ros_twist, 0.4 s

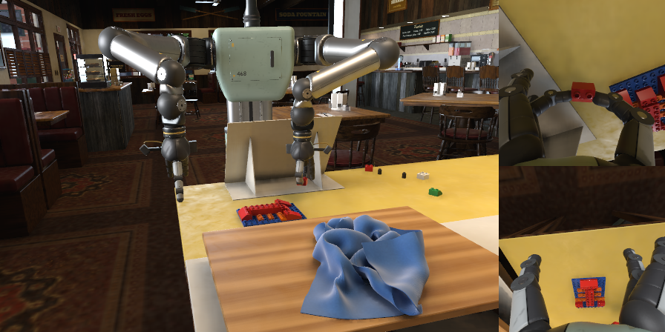R 549 -289 122, 0 0 -100, -100 -8 0, 126, tips 0 -76 145, 23 102 129, 0 73 147, -23 102 129. L 395 110 61, 0 0 -100, 90 -43 0, 26, tips 0 24 128, 23 -79 144, 0 -20 130, -23 -79 145. Base. Camera 1564 -204 450, -96 11 -26, 12 99 -3

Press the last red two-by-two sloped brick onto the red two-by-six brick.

right_twist: {linear: {x: 0.000, y: 0.000, z: 0.000}, angular: {x: 0.00, y: 0.00, z: 0.00}}
right_gripper: {position: 0.126}
right_thumb: {thumb_x: 0.000, thumb_y: 0.000, thumb_z: 0.000}
right_index: {index_x: 0.000, index_y: 0.000, index_z: 0.000}
right_middle: {middle_x: 0.000, middle_y: 0.000, middle_z: 0.000}
right_ring: {ring_x: 0.000, ring_y: 0.000, ring_z: 0.000}
left_twist: {linear: {x: 0.074, y: -0.111, z: 0.024}, angular: {x: 0.00, y: 0.00, z: 0.32}}
left_gripper: {position: 0.011}
left_thumb: {thumb_x: 0.000, thumb_y: 0.000, thumb_z: 0.000}
left_index: {index_x: 0.000, index_y: 0.000, index_z: 0.000}
left_middle: {middle_x: 0.000, middle_y: 0.000, middle_z: 0.000}
left_ring: {ring_x: 0.000, ring_y: 0.000, ring_z: 0.000}
cmd_vel: {linear: {x: 0.000, y: 0.000}, angular: {z: 0.000}}
